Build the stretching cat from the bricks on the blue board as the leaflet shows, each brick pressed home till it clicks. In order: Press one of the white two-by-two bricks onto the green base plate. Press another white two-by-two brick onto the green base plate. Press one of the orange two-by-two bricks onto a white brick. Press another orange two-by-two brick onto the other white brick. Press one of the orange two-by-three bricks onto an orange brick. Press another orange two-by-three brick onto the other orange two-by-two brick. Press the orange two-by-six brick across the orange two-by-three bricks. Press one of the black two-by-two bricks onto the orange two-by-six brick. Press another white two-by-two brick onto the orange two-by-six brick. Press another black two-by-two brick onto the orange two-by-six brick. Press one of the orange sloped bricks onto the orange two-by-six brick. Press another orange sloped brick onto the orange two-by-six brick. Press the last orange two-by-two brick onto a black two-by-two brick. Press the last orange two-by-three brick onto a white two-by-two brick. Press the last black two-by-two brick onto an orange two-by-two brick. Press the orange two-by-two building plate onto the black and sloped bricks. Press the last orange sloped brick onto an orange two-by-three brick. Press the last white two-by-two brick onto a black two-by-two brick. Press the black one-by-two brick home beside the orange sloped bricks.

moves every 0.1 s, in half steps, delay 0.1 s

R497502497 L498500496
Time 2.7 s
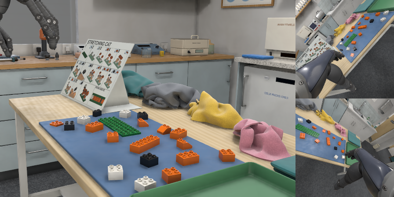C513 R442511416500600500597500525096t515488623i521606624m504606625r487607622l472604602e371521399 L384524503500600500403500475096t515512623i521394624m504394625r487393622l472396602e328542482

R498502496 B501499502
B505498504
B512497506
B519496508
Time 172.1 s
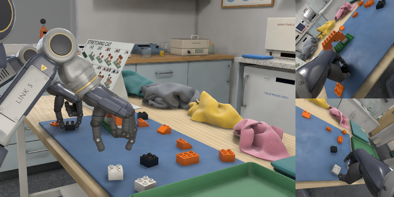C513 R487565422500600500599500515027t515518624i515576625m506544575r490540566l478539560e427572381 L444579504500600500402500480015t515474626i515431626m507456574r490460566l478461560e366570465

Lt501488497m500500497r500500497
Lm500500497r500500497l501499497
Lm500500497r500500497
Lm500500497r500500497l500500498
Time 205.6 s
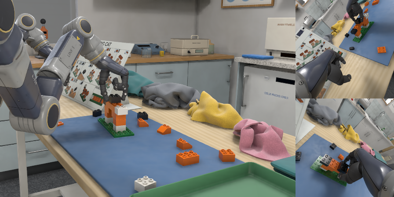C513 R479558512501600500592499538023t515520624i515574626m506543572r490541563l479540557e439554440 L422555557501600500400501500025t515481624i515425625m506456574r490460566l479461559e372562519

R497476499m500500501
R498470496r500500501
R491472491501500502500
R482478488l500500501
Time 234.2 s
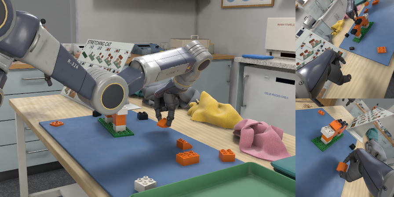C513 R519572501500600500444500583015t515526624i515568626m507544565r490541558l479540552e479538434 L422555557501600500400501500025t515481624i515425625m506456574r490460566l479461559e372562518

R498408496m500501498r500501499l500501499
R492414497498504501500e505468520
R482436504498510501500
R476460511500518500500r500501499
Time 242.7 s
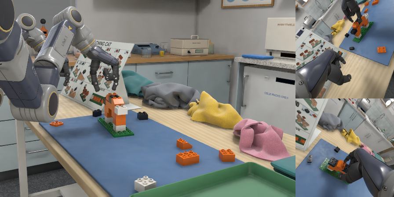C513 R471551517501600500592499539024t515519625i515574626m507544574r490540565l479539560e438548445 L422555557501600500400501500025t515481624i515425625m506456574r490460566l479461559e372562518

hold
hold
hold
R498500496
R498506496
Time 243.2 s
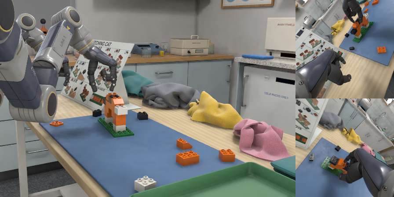C513 R469552517500600500592500539024t515519625i515574626m507544574r490540565l479539560e437548445 L422555557501600500400501500025t515481624i515425625m506456574r490460566l479461559e372562518

R498510496
R498512496
R498512496
R499514498
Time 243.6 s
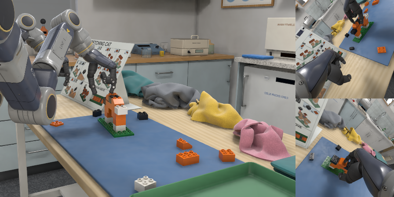C513 R469554517500600500592500539024t515519625i515574626m507544574r490540565l479539560e437549444 L422555557501600500400501500025t515481624i515425625m506456574r490460566l479461559e372562518

R498518496
R498520496i501500500
R500518496
R498520496
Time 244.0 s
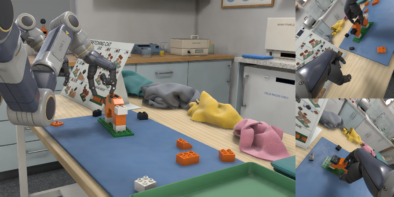C513 R469555517501600501592498538024t515519625i514574625m507544574r490540565l479539560e437550443 L422555557501600500400501500025t515481624i515425625m506456574r490460566l479461559e372562518

R498522496
R498524496
R498526496i501500501
hold
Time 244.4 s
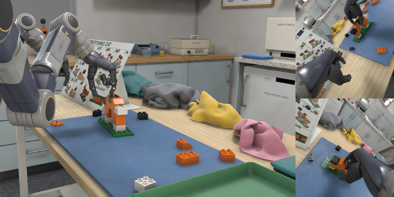C513 R470555517502600502592497538024t515519625i515573625m507544574r490540565l479539560e437551443 L422555557501600500400501500025t515481624i515425625m506456574r490460566l479461559e372562518

hold
R498528496i501501501
hold
R496528495
Ri501502502
hold
Ri501502502
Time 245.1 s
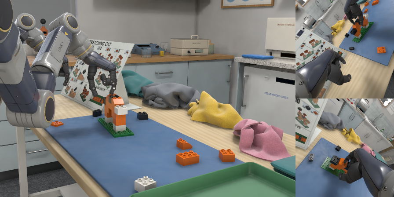C513 R470555517503600502592496538024t515519625i515573625m507544574r490540565l479539560e437551443 L422555557501600500400501500025t515481624i515425625m506456574r490460566l479461559e372562518

R498522496i502503501
R500506496
R501490493
R507480490
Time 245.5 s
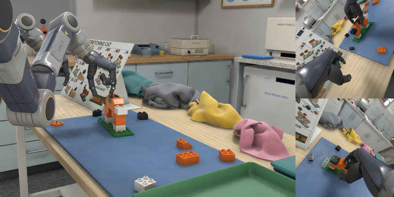C513 R469555517502600501592498538024t515519625i516574626m507544574r490540565l479539560e437550443 L422555557501600500400501500025t515481624i515425625m506456574r490460566l479461559e372562518

R519474478i499500500
R536482462501504502500i498499499
R552492450501506502500i499498499
R561498446500506500500
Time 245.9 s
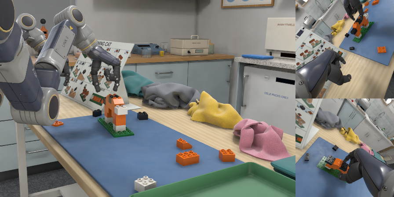C513 R474551513500600500593500537025t515519625i515575626m507544574r490540565l479539560e439550443 L422555557501600500400501500025t515481624i515425625m506456574r490460566l479461559e372562518

R564500443500508500500
R565500440500508500500
R567498439500508500500
R567498439500508500500
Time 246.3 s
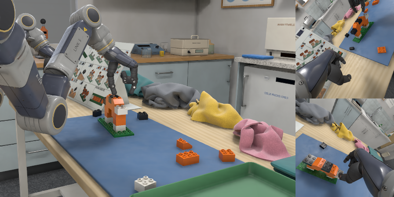C513 R486551502500600501594500533024t515519625i515574625m507544574r490540565l479539560e444554439 L422555557501600500400501500025t515481624i515425625m506456574r490460566l479461559e372562518

R570500440499508498500
R571500439499506498500
R571500439500506500500i500501500
R570500440500508500500
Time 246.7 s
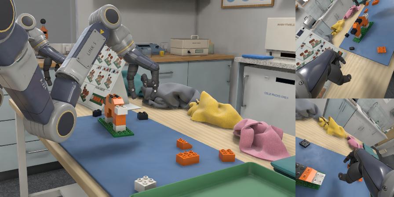C513 R504551487500600500596500527024t515519625i515574625m507544574r490540565l479539560e450556435 L422555557501600500400501500025t515481624i515425625m506456574r490460566l479461559e372562518

R567500444500508500500
R567500448500506500500
R568500452499506498500t500499500
R567500450499508498500
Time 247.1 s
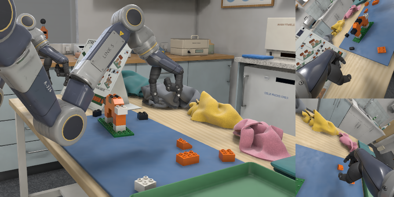C513 R518551477499600500597501522025t515519625i515574625m507544574r490540565l479539560e456555432 L422555557501600500400501500025t515481624i515425625m506456574r490460566l479461559e372562518

R567498448500508500500
R568498446502506499500
R570498442502506499500i500501500
R572498441500506500500
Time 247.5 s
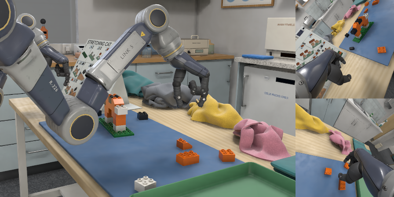C513 R533551466499600500599501517025t515519625i515575625m507544574r490540565l479539560e463554430 L422555557501600500400501500025t515481624i515425625m506456574r490460566l479461559e372562518

R571504444499508498500
R567518448499508498500
R553536457
R531560475502502499500
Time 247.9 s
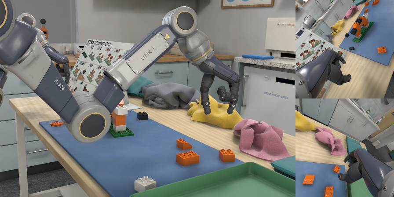C513 R550552454500600500599500512026t515519625i515575625m507544574r490540565l479539560e471551427 L422555557501600500400501500025t515481624i515425625m506456574r490460566l479461559e372562518

R511572491
R501566497
R497554499e477518493
R497540499
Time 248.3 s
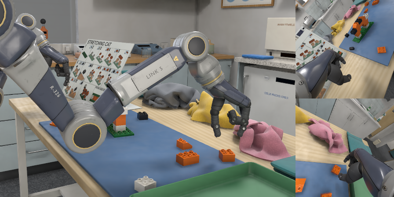C513 R556567450499600500599500510026t515519625i515575625m507544574r490540565l479539560e468556422 L422555557501600500400501500025t515481624i515425625m506456574r490460566l479461559e372562518

R497526497
R498516496
R501508497
hold
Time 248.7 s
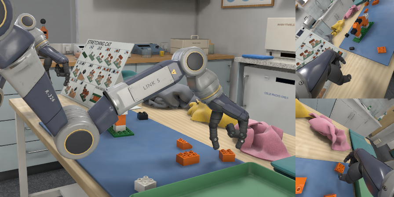C513 R555573449500600500599500510026t515519625i515575625m507544574r490540565l479539560e465558421 L422555557501600500400501500025t515481624i515425625m506456574r490460566l479461559e372562518

hold
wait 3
R497502499
R497504497
R497508497
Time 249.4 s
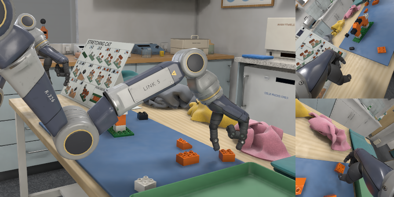C513 R556574450500600501599500510026t515519625i515575625m507544574r490540565l479539560e465558421 L422555557501600500400501500025t515481624i515425625m506456574r490460566l479461559e372562518

R496512495
R497512497498502501500
R497510499
R498508501
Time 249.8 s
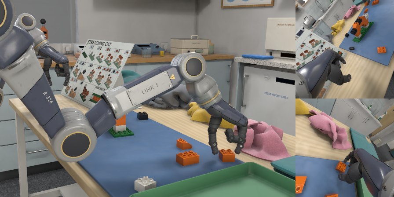C513 R555577449499600500600501509026t515519625i515575625m507544574r490540565l479539560e464559420 L422555557501600500400501500025t515481624i515425625m506456574r490460566l479461559e372562518

R499508498
hold
hold
Rt501505500i500496500
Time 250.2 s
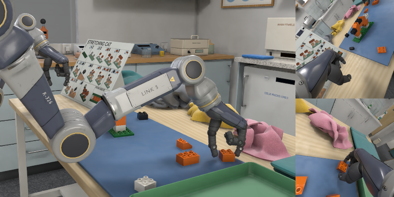C513 R555578449500600500600501509026t515519625i515575625m507544574r490540565l479539560e463559420 L422555557501600500400501500025t515481624i515425625m506456574r490460566l479461559e372562518

Rt500513500i500488500
Rt500513500i500488500
Rt500511500i501488500
Rt501503498i501496498
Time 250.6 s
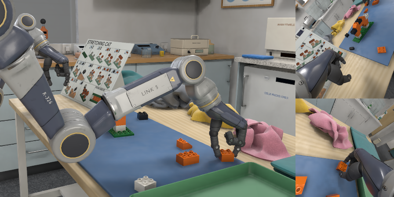C513 R555578449500600500600501509015t515526625i515569626m507544574r490540565l479539560e463559420 L422555557501600500400501500025t515481624i515425625m506456574r490460566l479461559e372562518

Rt501508497i501492497m500500497r500501498l500500498
Rt501509497i501491497r500500497l501500497
Rt501511498i501490498m500500497
Rm500500497r500500497l501500497
Rm500500497r500500497
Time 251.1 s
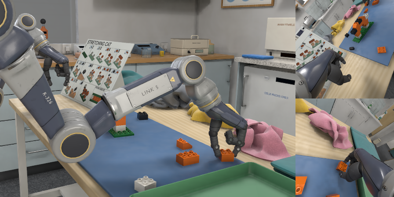C513 R555578449499600500600501509015t515526625i515568626m507544571r490540563l480539557e463559420 L422555557501600500400501500025t515481624i515425625m506456574r490460566l479461559e372562518

hold
R499496498m500500497r500500497l500500498
R499484498
R499466498m500500497r499501497l500501498
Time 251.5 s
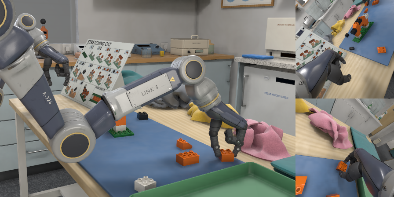C513 R555578449499600500600501509014t515526625i515568626m507544568r491540560l480539554e463559420 L422555557501600500400501500025t515481624i515425625m506456574r490460566l479461559e372562518

R498448501
R494438505m500500497l500501499
R479438522500498500500
R462444543500494500500m500501498r500502499l500501499
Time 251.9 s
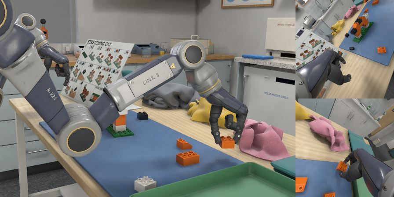C513 R554568450500600500600500509015t515526625i515568626m507544564r490541557l479540552e466556423 L422555557501600500400501500025t515481624i515425625m506456574r490460566l479461559e372562518

R448456556500494500500
R443464563502494499500
R442466561502494499500
R440466557500494500500
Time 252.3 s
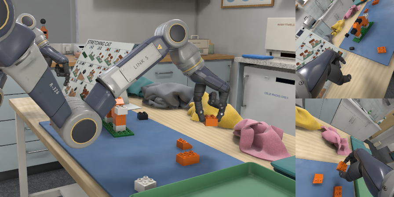C513 R546559460500600500599500513015t515526625i515568626m507545562r490542556l478541551e465554428 L422555557501600500400501500025t515481624i515425625m506456574r490460566l479461559e372562518

R439470556500494500500
R441472555500494500500
R437480555501492502500
R434490554501492502500
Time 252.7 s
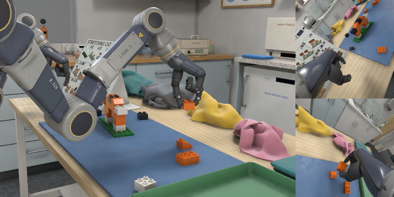C513 R531551475501600500598499518015t515526625i515568626m507545562r490542556l478541551e461552433 L422555557501600500400501500025t515481624i515425625m506456574r490460566l479461559e372562518

R433494556500492500500
R430496558500492500500
R428498559500492500500
R427500557500492500500
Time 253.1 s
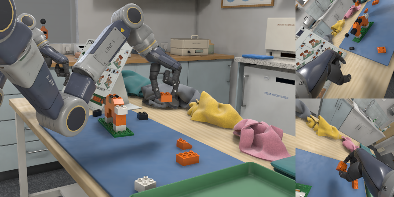C513 R518549487501600500597499523015t515526625i515568626m507545562r490542556l478541551e455552437 L422555557501600500400501500025t515481624i515425625m506456574r490460566l479461559e372562518

R430498558500492500500
R433498556500492500500
R434498558503492501500
R434500558503492501500
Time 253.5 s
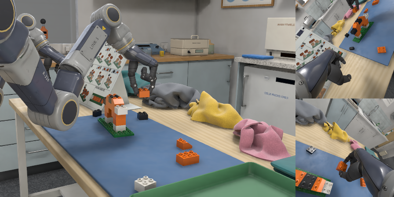C513 R502549500501600500596499529015t515526625i515568626m507545562r490542556l478541551e449550441 L422555557501600500400501500025t515481624i515425625m506456574r490460566l479461559e372562518

R437500559500492500500
R438502558500492500500t500509498r500501499l500501500
R438502556502492499500e469478525
R439502554502494499500
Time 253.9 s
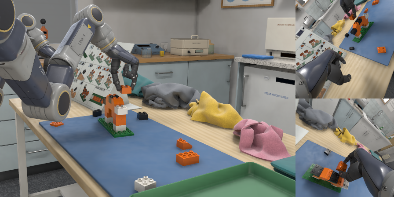C513 R486550516501600500593499536015t515526625i515568626m507545562r490543556l478541551e444546446 L422555557501600500400501500025t515481624i515425625m506456574r490460566l479461559e372562518

R445504544500494500500
R459508531500494500500
R477516517
R490520507
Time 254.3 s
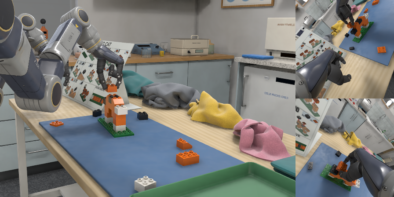C513 R474551526501600500592499540015t515526625i515568626m507545562r490543556l478542551e439543450 L422555557501600500400501500025t515481624i515425625m506456574r490460566l479461559e372562518

R497516499
R498508496
R498504496
R498504496
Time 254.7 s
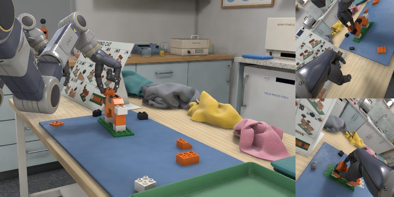C513 R473555527501600500592499540015t515526625i515568626m507545562r490543556l478542551e438544449 L422555557501600500400501500025t515481624i515425625m506456574r490460566l479461559e372562518

hold
hold
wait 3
R499498494
R500498491500502500500
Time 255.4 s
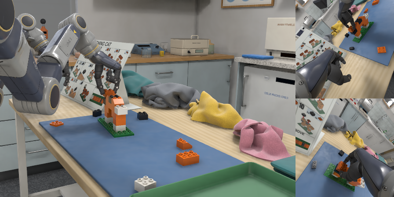C513 R473556527501600500591499540015t515526625i515568626m507545562r490543556l478542551e438544448 L422555557501600500400501500025t515481624i515425625m506456574r490460566l479461559e372562518

R501500493
hold
R501500497
R501502497
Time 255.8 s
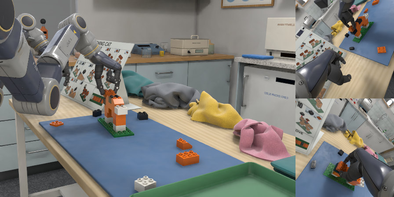C513 R473556526501600500592499540015t515526625i515568626m507545562r490543556l478542551e438545448 L422555557501600500400501500025t515481624i515425625m506456574r490460566l479461559e372562518

R501504497
R498504496
R498502496
hold
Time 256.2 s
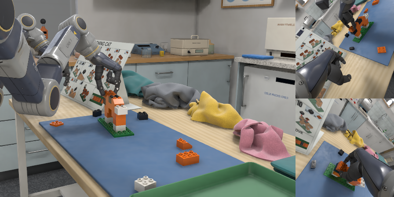C513 R473557526501600500592499540015t515526625i515568626m507545562r490543556l478542551e438545448 L422555557501600500400501500025t515481624i515425625m506456574r490460566l479461559e372562518

hold
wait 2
R501502497
hold
Rt500507498i501492498
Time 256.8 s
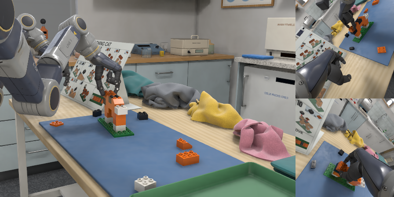C513 R473557526501600500592499540015t515526625i515568626m507545562r490543556l478542551e438545448 L422555557501600500400501500025t515481624i515425625m506456574r490460566l479461559e372562518

Rt500503500i500498500
Rt500499500i500501500
Rt500498500i500503500
Rt500497500i500503500
Rt500496500i500504500
Rt500495500i500504500m500499505r500498504l501498502
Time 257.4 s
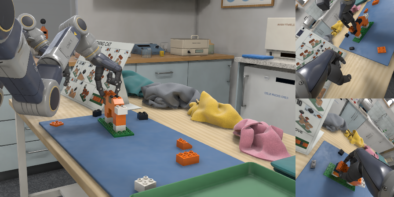C513 R473557526501600500592499540019t515523625i515571626m507545562r490543556l478542551e438545448 L422555557501600500400501500025t515481624i515425625m506456574r490460566l479461559e372562518

Rt500497500i500502500m500498507l500499503
Rm499499508r500498507l500498505
Rm499500506r500500504
Rm500500504r500500502l500500502
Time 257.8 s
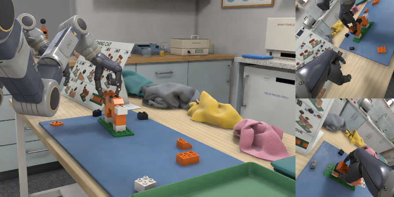C513 R473557526501600500592499540024t515519625i515574626m506543570r490541562l478540555e438545448 L422555557501600500400501500025t515481624i515425625m506456574r490460566l479461559e372562518

R498492496r500500502l501500502
R498484496m500500502
R499476498r500500502l500500502
R497472499r500500502l500500502
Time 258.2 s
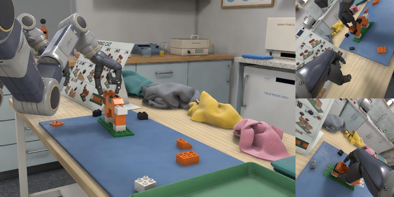C513 R473556526501600500592499540024t515519625i515574626m506543573r490541564l479540558e438545448 L422555557501600500400501500025t515481624i515425625m506456574r490460566l479461559e372562518

R489476494
R478484490
R475492489501502502500
R477500488
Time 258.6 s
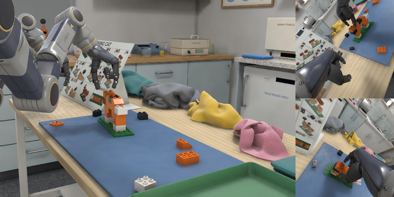C513 R471551526501600500592499540024t515519625i515574626m506543574r490541566l479539560e437543449 L422555557501600500400501500025t515481624i515425625m506456574r490460566l479461559e372562518

R484502489
R490500492
hold
hold
